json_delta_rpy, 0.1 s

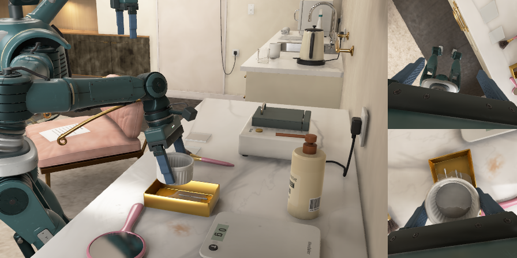R 290 -518 989, 21 -21 -96, -71 -71 0, 89. L 352 -16 1255, 0 0 -100, 0 -100 0, 110. Camera -92 -1333 1410, 44 84 -33, 89 -46 0

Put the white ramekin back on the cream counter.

{"right": {"position": {"x": 6.0, "y": -1.2, "z": 1.7}, "rotation": {"roll": -0.8, "pitch": -0.3, "yaw": 0.0}, "grip": 0.72}}
